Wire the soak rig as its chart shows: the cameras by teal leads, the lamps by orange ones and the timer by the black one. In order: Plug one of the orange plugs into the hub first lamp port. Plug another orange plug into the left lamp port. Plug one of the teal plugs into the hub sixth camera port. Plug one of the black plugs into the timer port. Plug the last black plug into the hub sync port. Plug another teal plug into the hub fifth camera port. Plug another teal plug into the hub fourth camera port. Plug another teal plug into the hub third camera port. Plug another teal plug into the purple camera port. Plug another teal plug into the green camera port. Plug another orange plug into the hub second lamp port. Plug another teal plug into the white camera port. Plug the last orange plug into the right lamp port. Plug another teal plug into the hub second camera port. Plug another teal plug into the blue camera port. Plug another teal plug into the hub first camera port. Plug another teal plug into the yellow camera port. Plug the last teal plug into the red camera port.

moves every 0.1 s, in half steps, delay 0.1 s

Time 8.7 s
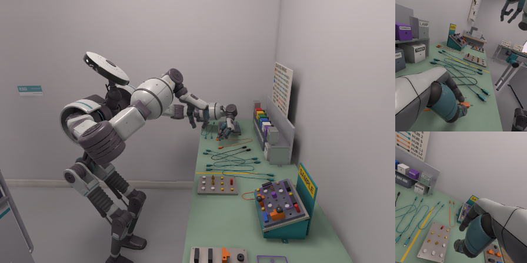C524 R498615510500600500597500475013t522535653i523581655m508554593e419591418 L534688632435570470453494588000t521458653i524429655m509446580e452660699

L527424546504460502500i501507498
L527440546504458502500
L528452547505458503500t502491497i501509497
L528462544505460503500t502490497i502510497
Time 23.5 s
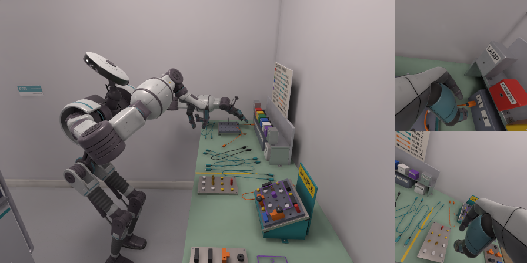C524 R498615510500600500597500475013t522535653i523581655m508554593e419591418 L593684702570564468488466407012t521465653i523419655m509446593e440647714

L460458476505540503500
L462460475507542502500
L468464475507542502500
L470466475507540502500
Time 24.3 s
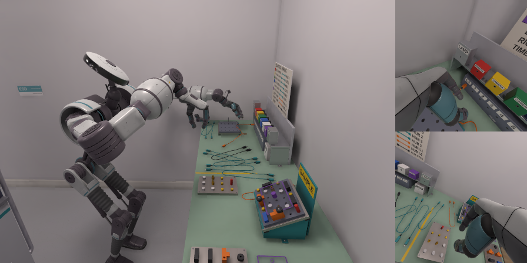C524 R498615510500600500597500475013t522535653i523581655m508554593e419591418 L579671690543570443441474424012t521465653i523419655m509446593e427629726

L484480469506540498500
L488484468506542498500
L488488468505540496500
L488490465505540496500
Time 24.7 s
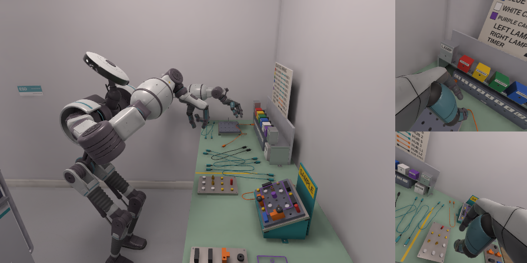C524 R497615510500600500597500475013t522535653i523581655m508554593e419591418 L575667683527573437421478442012t521465653i523419655m509446593e426627726

L490492464505540496500e512510492
L491494463502540496500
L490498461500540494500
L486506459500540494500
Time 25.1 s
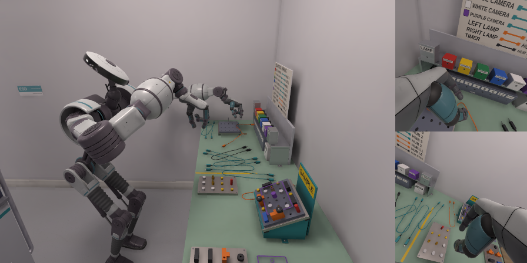C524 R498615510500600500597500475013t522535653i523581655m508554593e419591418 L572665676511574433408482465012t521465653i523419655m509446593e428629725

L486506459499540496500
L486510457496540495500
L484514455496540495500
L482518452495540494500
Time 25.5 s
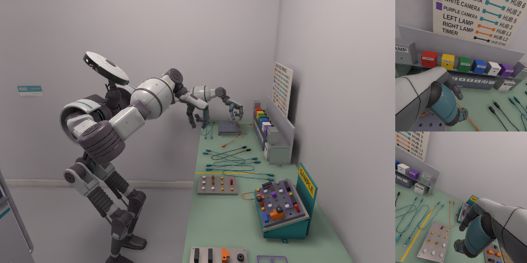C524 R498615510500600500597500475013t522535653i523581655m508554593e419591418 L569667667495573432401486493012t521465653i523419655m509446593e432636721

L479522452493538495500
L479528452492538497500
L479530452492540499500
L479536449492540499500
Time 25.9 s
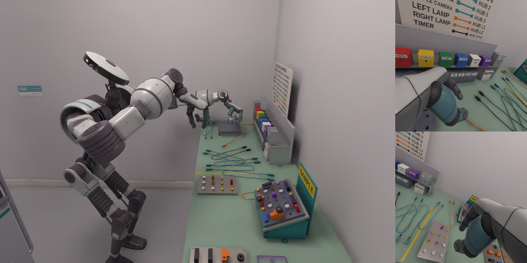C524 R498615510500600500597500475013t522535653i523581655m508554593e419591418 L564672657479571433403490520012t521465653i523419655m509446593e437644716

L479542449490540501500
L478546450490538501500e538540456
L476550452489538502500e538538453
L476556452489538502500e542538447
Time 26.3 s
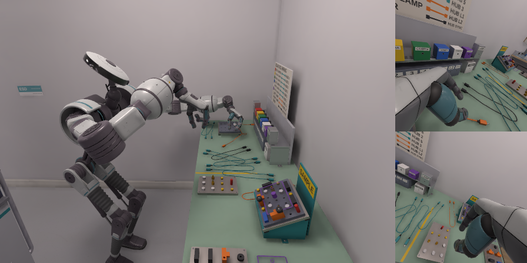C524 R498615510500600500597500475013t522535653i523581655m508554593e419591418 L559680647461566436412492546012t521465653i523419655m509446593e445653708

L480556456490536501500
L484552464494530502500
L489540475496522501500
L491528484498516501500
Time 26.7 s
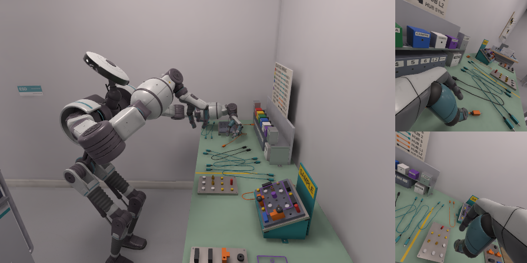C524 R498615510500600500597500475013t522535653i523581655m508554593e419591418 L554690639446562443425495566012t521465653i523419655m509446593e453660698

L494518490498510501500
hold
hold
hold
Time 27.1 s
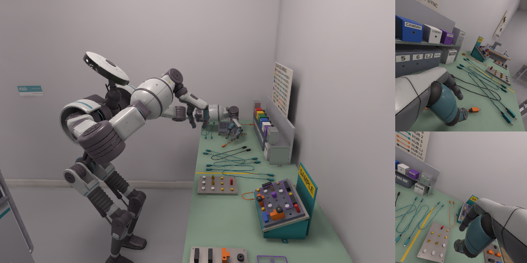C524 R498615510500600500597500475013t522535653i523581655m508554593e419591418 L553694637443561445429496570012t521465653i523419655m509446593e455663694

hold
L480506483
L461512465502498499500
L450516456
L454516460
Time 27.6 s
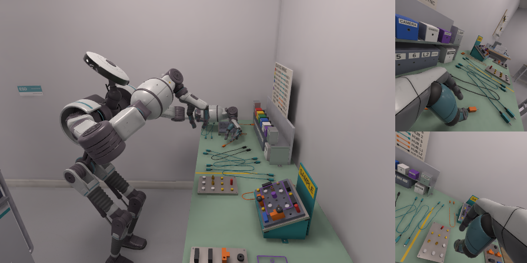C524 R498615510500600500597500475013t522535653i523581655m508554593e419591418 L550695634443562446428496570012t521465653i523419655m509446593e452664696

L471522473
L487528485498498501500e487508506
L498530494
L500526500
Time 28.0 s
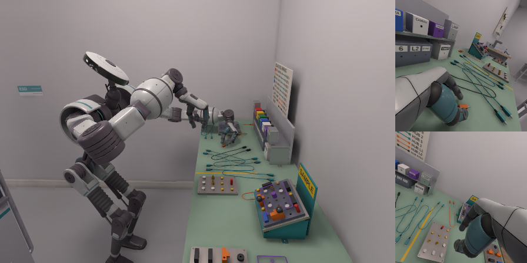C524 R497615510500600500597500475013t522535653i523581655m508554593e419591418 L543699628444562445428496569012t521465653i523419655m509446593e446666699

L500516500
hold
Li499499500
hold
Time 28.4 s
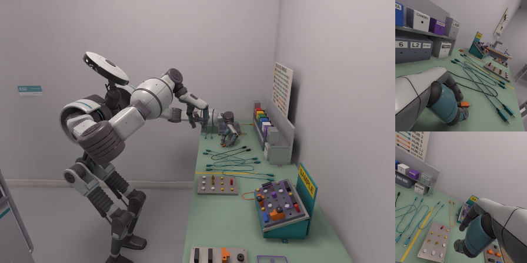C524 R497615510500600500597500475013t522535653i523581655m508554593e419591418 L543702627444562445428496569012t522465653i524419655m509446593e446667699

hold
L498506501t499496500i500504500
Lt499495500i500505500
Lt499495500
L500504500t499495500i500506500
Lt498495500i500506500
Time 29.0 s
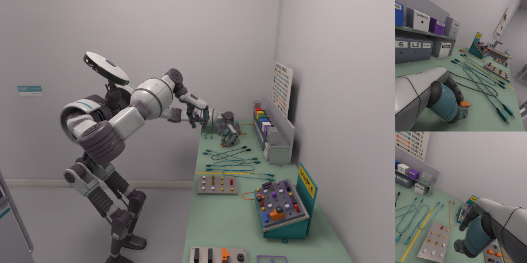C524 R497615510500600500597500475013t522535653i523581655m508554593e419591418 L543702628444562445428496569006t523461654i524423655m509446593e446667699

Lt498495500i500506500
Lt499494500i501506500
Lt499496499i501504499
Lt499491497i501509497m500500498
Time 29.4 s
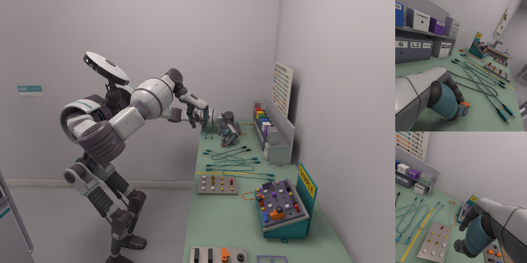C524 R497615510500600500597500475013t522535653i523581655m508554593e419591418 L543701628444562445428496569001t523458654i524428656m509446593e446667699

Lt499486495i502513495m500501496
L500504500t499485495i502514495
Lt500484495i503515495m500500496
Lm500500496
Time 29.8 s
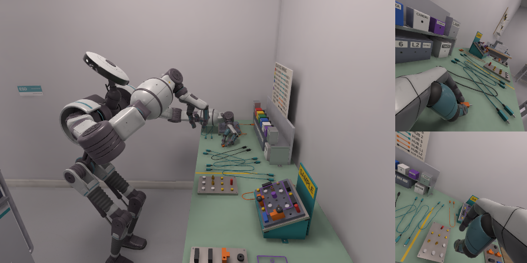C524 R497615510500600500597500475013t522535653i523581655m508554593e419591418 L543702628444562445428496569000t523457654i524429655m509446589e446667699

Lm500500496
Lm500500496
hold
L503494503m500500496
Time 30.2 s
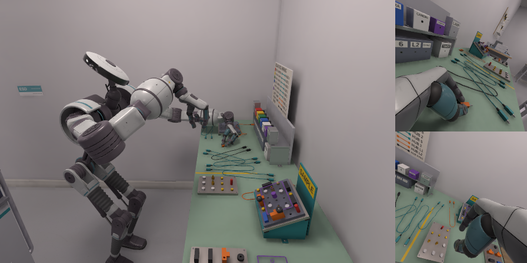C524 R497615510500600500597500475013t522535653i523581655m508554593e419591418 L543702628444562445428496569000t523457653i525429655m509446584e446667699

L507480508
L513458515502498499500t500487496i501513495m500500497
L517440522502494499500t501492498i500509497m500499498
L522420531504484499500t501493498i500508498
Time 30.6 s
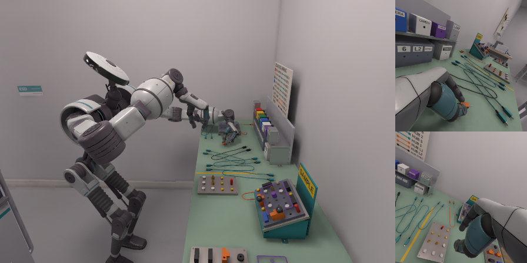C524 R498615510500600500597500475013t522535653i523581655m508554593e419591418 L545696630445562445427495568000t521457653i525429655m509446580e447666700

L526410538507476499500m500499499e488448540
L527410543509470498500t502493498e477442550
L524420543509464498500
L519434539510462499500t502491498
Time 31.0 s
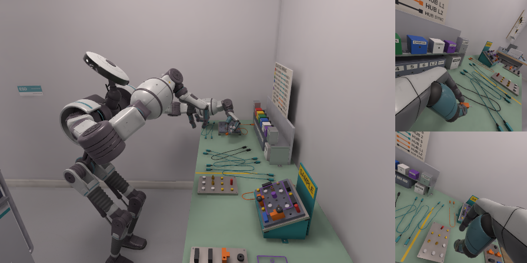C524 R498615510500600500597500475013t522535653i523581655m508554593e419591418 L550681636453565440418493557000t522457653i524429656m509445579e445656707

L517442538508460501500t502490497i502510496
L513452536508460501500t502488497i502511496
L513458536508460501500t502487496i502513495
L512464538508460501500t502486496i502514496
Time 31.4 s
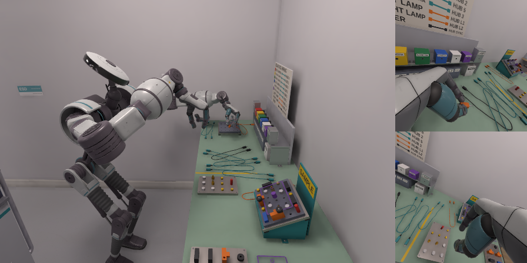C524 R498615510500600500597500475013t522535653i523581655m508554593e419591418 L555668645472570434405490529000t522457653i524429655m509445579e437646716

L512468538506460500500t502484495i502515495
L512470538506462500500
L510472539505462503500t502487496i502513495m500499499
L510476539505460503500t502488497i502512496
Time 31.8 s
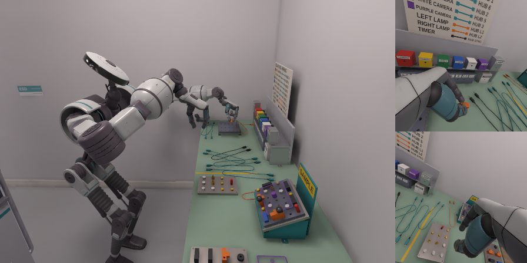C524 R498615510500600500597500475013t522535653i523581655m508554593e419591418 L558662652490572432401488501000t522457653i524429655m509445579e429634724

L510480542505460503500t502490497i501510497
L509480543504460502500t503488496i502512496
L511480546503460500500t503487496i502513495
L510484547503460500500t503486496i503515495
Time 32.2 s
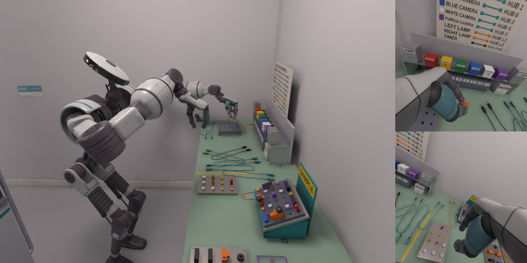C524 R498615510500600500597500475013t522535653i523581655m508554593e419591418 L560658660505574433404486477000t522457653i524429655m509444578e423623728

L510486550501460502500t502487497i502513496
L511488555500460500500t502485496i502514495
L512490559502460499500i502515495
L512492562500460497500t502485495
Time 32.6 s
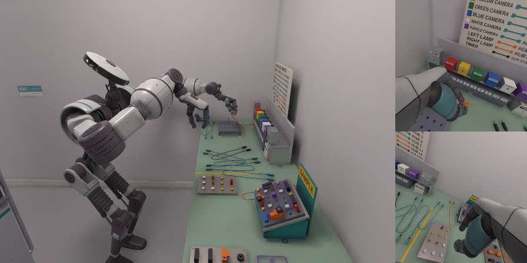C524 R498615510500600500597500475013t522535653i523581655m508554593e419591418 L563654672525575438416486448000t523457654i524429655m509444578e418613730

L511492564499460496500
L514494568500460494500
L515498569502460493500
L517500573501460492500
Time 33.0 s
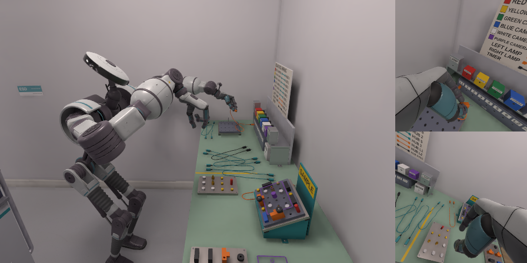C524 R497615510500600500597500475013t522535653i523581655m508554593e419591418 L566653686544573448433488427000t523456653i524429655m509444578e415607731

L519504576501460492500
L523506578502462490500
L526510578502462490500
L532514579502460487500
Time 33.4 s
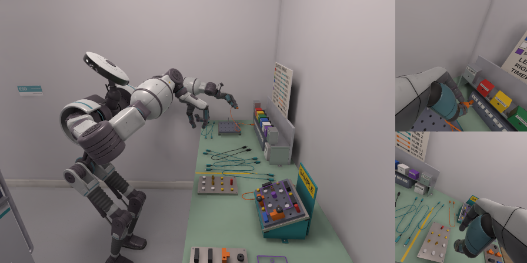C524 R498615510500600500597500475013t522535653i523581655m508554593e419591418 L571653702560570462454492412000t523456653i524429655m509444578e415607731

L539518578504460486500
L551526573505460488500
L559532568505462488500e562608467
L562536549505468490500e565604459
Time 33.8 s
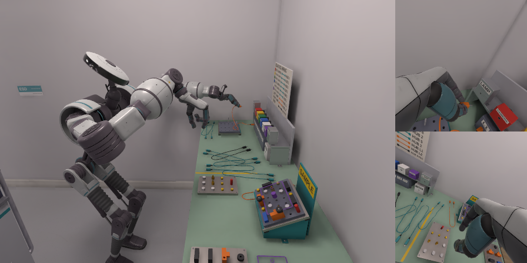C524 R497615510500600500597500475013t522535653i523581655m508554593e419591418 L579656719574565481478497402000t523456653i524429655m509444578e420619729

L560530529505474493500e565590453
L547524512505482496500
L534518502503488497500
L518510500
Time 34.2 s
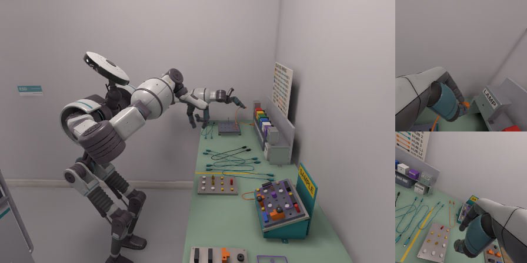C524 R498615510500600500597500475013t522535653i523581655m508554593e419591418 L590662725578562495493500400000t523456653i524429655m509444578e432636721

Lt502488496i502514495
Lt502492498i501509497
Lt502494498i501508497
Lt502493498m500501501
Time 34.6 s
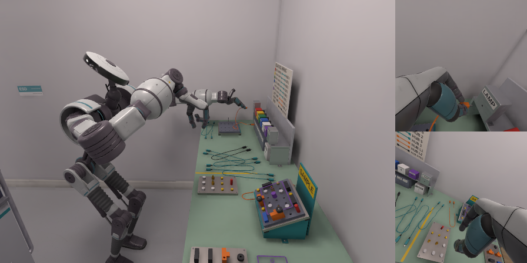C524 R498615510500600500597500475013t522535653i523581655m508554593e419591418 L592663725578562496495500400000t523457653i524429655m509444578e435639719

L506502498500498500500i501508498
L516500494500494500500t501492498
L526500490500492500500
L532498488500492500500i501509497
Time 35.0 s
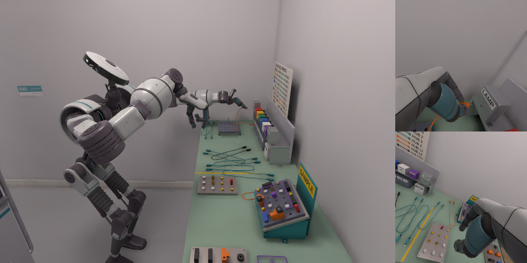C524 R497615510500600500597500475013t522535653i523581655m508554593e419591418 L594662725579562498497500400000t524457653i524429656m509445579e437641718

L532500491500494500500i501508497
L526498493500496500500
L517500495t500492498
L509498498502498499500
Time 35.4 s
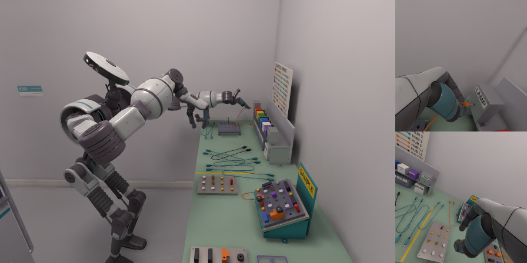C524 R498615510500600500597500475013t522535653i523581655m508554593e419591418 L600662723578562500501500400000t524457654i524429655m509445579e444645712

hold
hold
L503502503
L504502505
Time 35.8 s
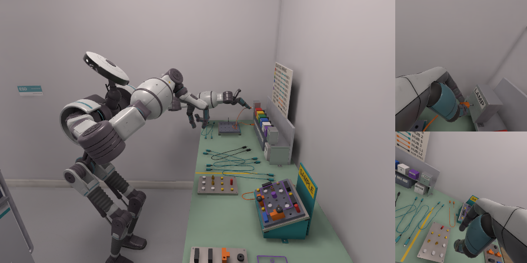C524 R498615510500600500597500475013t522535653i523581655m508554593e419591418 L601662723579562501501500400000t523457654i524429655m509445579e445646710

L505504506
L507506505
L508506503
L507504502
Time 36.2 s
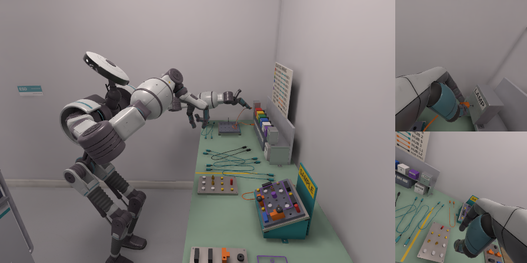C524 R498615510500600500597500475013t522535653i523581655m508554593e419591418 L602663724579562501501500400000t523457654i524429655m509445579e446647710

L506502500
L507500499t501491498i501509498
Lt502490497i502511497
Lt502491498i501509497
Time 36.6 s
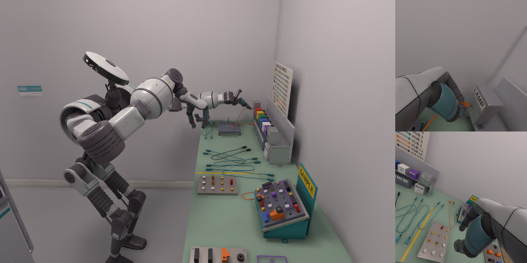C524 R497615510500600500597500475013t522535653i523581655m508554593e419591418 L603663724579562501501500400000t522457653i524429655m509445579e447647709

Lt502492498
Lt502491498i501510497
Lt502489497i502511497
L503502500m500499499
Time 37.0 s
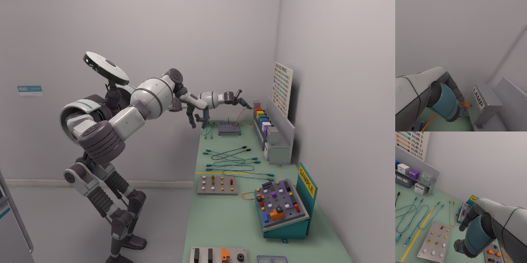C524 R497615510500600500597500475013t522535653i523581655m508554593e419591418 L603663724579562501501500400000t523457654i524429655m509445579e447647709

L504502499t502488496i502513495
L509504498t502486496i502515495
L511504498t503485495i503516494
L511504498t503484495i503516494
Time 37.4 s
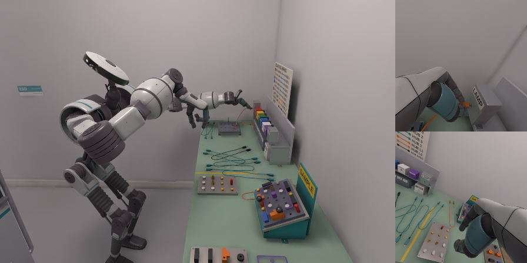C524 R497615510500600500597500475013t522535653i523581655m508554593e419591418 L603664724579562501501500400000t522457653i524429655m509444578e448647708

L509504498
hold
hold
L503502500498500501500t502492498i501508498
L501500502t500501500i500501500
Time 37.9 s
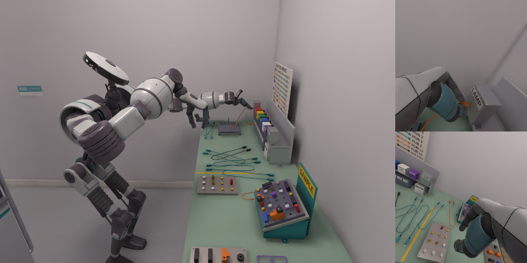C524 R497615510500600500597500475013t522535653i523581655m508554593e419591418 L604664724579562501501500400000t522456653i525429655m509444578e449648707

Li500499500
Lt500501500
Li500499500
L497502500t500501500
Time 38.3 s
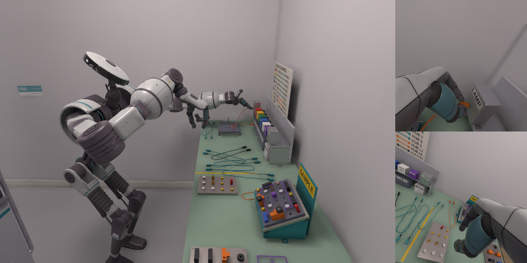C524 R498615510500600500597500475013t522535653i523581655m508554593e419591418 L604663724578562501501500400002t522458653i524427655m509444578e449648707

L487504501t501504500i500496500
L479506500t499498499i500503499m499502515
L479506500t500493499i501507498m500502513e477492520
L484504500t500490498i501510498m500501506e485490516
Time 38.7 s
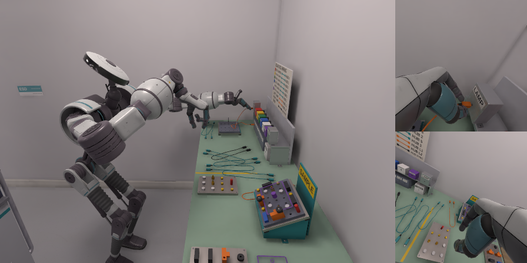C524 R498615510500600500597500475013t522535653i523581655m508554593e419591418 L602664724578562501502500400005t523460653i524425655m509445581e447648709

Lt499500500i499500500m500499504
Lt499501500i499498500
Lt499497499i500503499m500500502
Lt500492498i501508498m500500496
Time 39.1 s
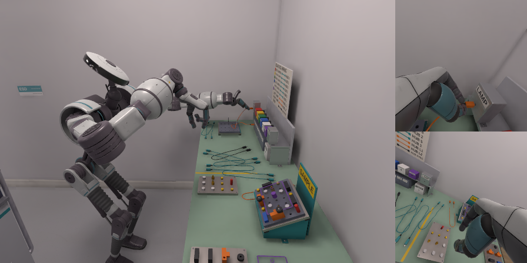C524 R498615510500600500597500475013t522535653i523581655m508554593e419591418 L600665724578562501501500400000t522455653i524431654m509446590e445646711

Lt501491497i502509497m500501496
Lt501494498i501506498m500500496
Lt501493498i501506498m500500496
L503500500m500500496
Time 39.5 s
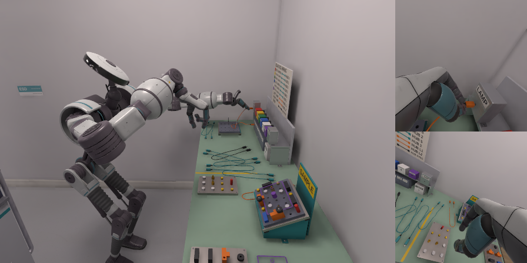C524 R498615510500600500597500475013t522535653i523581655m508554593e419591418 L600665724578562501501500400000t522454652i525432654m509446588e445646711

L506498500m500500496
L511498501m500500496
L514500498t501493498i501507497m500500496
L517502495t502493498i501508497m500500496
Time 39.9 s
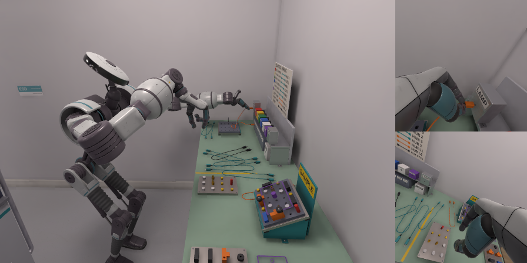C524 R497615510500600500597500475013t522535653i523581655m508554593e419591418 L601664724578562501502500400000t521453652i525432654m509446583e446646710

L519502494m500499497
L517504493i501507498
Lt503498500i501503499m500499501
Lm500500503
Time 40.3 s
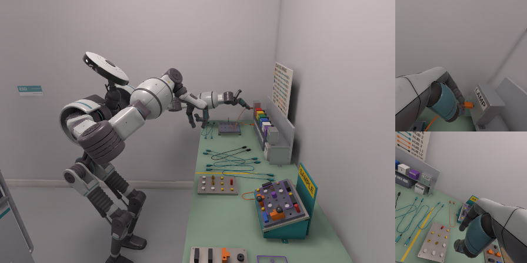C524 R497615510500600500597500475013t522535653i523581655m508554593e419591418 L602664724578562502502500400000t519453652i525432654m509445579e447647709

L514506495500502500500
Lm500501504
hold
Lt505495499
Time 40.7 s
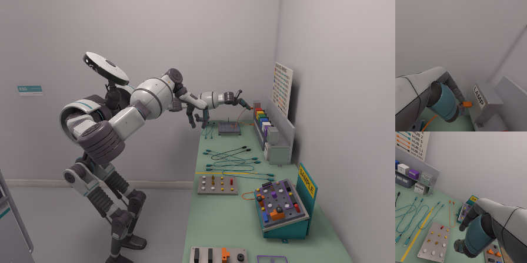C524 R497615510500600500597500475013t522535653i523581655m508554593e419591418 L603664724578563501501500400000t517455652i525429654m509445582e448647708

L504502499t504498500i500503499m500500503
L503502500t504502500i499498500m500500506
L503502500t504506501i499494500m500500508
Lt504506501
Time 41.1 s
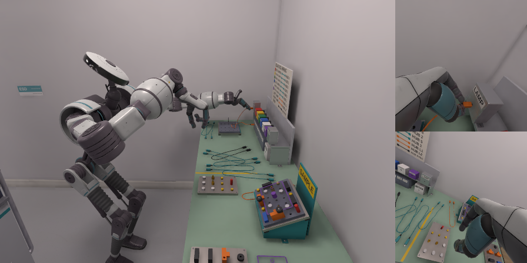C524 R497615510500600500597500475013t522535653i523581655m508554593e419591418 L603664724578562501501500400000t518455652i525429654m509446585e447647709

Lt503505501i499495501
Lt501502500
L493500501i500499500
L487502501t499497500i500503500
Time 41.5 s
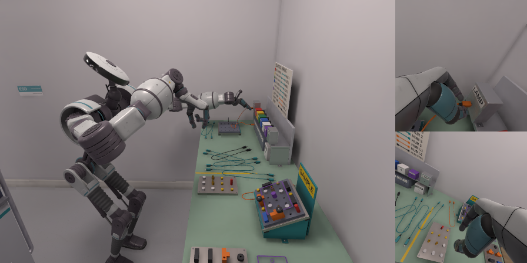C524 R498615510500600500597500475013t522535653i523581655m508554593e419591418 L603664724578562501501500400007t522461653i523422655m509446592e448647709

L487504501t500495500i501506500
L493502501
Lt500495500i501507500
L498500501t500496500i501506500
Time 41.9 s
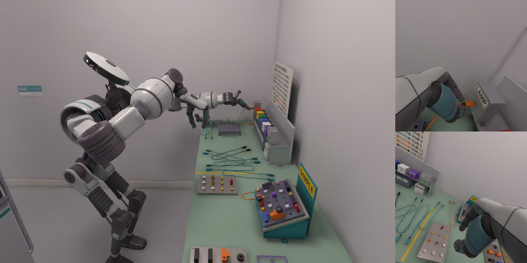C524 R498615510500600500597500475013t522535653i523581655m508554593e419591418 L601665724578562501501500400001t522458653i524427655m509446592e446647710

Lt500496500i501507500
Li500503500
Lt500495499i501507498
Lt501490497i502511496m500500497
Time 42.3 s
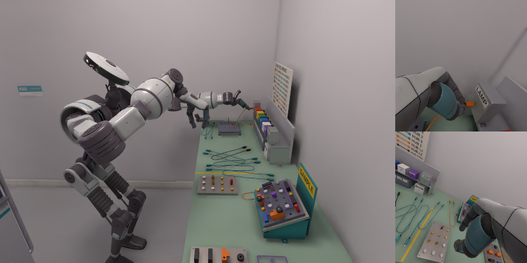C524 R498615510500600500597500475013t522535653i523581655m508554593e419591418 L601665724578562501501500400000t522455654i525431656m509446592e445647710

Lt501487496i502514495m500501496
L503500500
L506498500m500500496
L510498499m500500496
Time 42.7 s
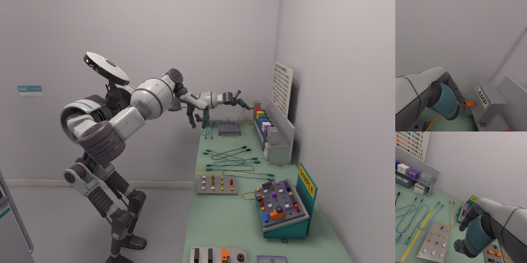C524 R498615510500600500597500475013t522535653i523581655m508554593e419591418 L601665724578562501501500400000t522454653i525433655m509446589e445647710

L513500497m500500496
L516502494m500500496
L519504494
L517504493m500500496
